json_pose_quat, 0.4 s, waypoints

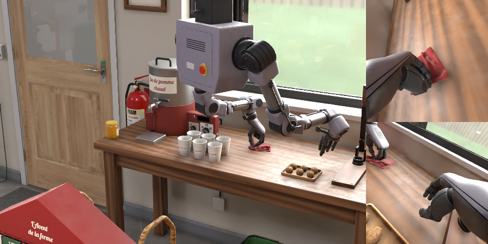R 576 -93 882, -7 28 -96, 75 65 13, 32, tips 15 23 124, 23 70 125, 5 70 125, -13 70 121, -33 71 109. L 486 287 818, -21 22 -95, -69 65 31, 1, tips 16 -42 121, 21 -57 124, 5 -59 123, -11 -40 61, -27 -38 56. Base. Camera -1339 -1726 1850, 54 78 -32, 82 -57 -1
{"right": {"position": [0.576, -0.093, 0.882], "rotation": [0.090, -0.401, -0.904, -0.114], "gripper": 0.032, "thumb": [0.015, 0.023, 0.124], "index": [0.023, 0.070, 0.125], "middle": [0.005, 0.070, 0.125], "ring": [-0.013, 0.070, 0.121], "little": [-0.033, 0.071, 0.109]}, "left": {"position": [0.486, 0.287, 0.818], "rotation": [0.054, 0.390, -0.907, -0.147], "gripper": 0.001, "thumb": [0.016, -0.042, 0.121], "index": [0.021, -0.057, 0.124], "middle": [0.005, -0.059, 0.123], "ring": [-0.011, -0.040, 0.061], "little": [-0.027, -0.038, 0.056]}, "base": [0.000, 0.000, 0.000]}

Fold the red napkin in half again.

{"right": {"thumb": [0.015, 0.024, 0.124], "index": [0.022, 0.070, 0.125], "ring": [-0.012, 0.070, 0.121]}, "left": {"position": [0.487, 0.285, 0.821], "rotation": [0.071, 0.387, -0.900, -0.186], "gripper": 0.007, "thumb": [0.015, -0.037, 0.123], "index": [0.021, -0.057, 0.125], "middle": [0.005, -0.060, 0.124], "ring": [-0.011, -0.041, 0.059], "little": [-0.027, -0.039, 0.053]}}
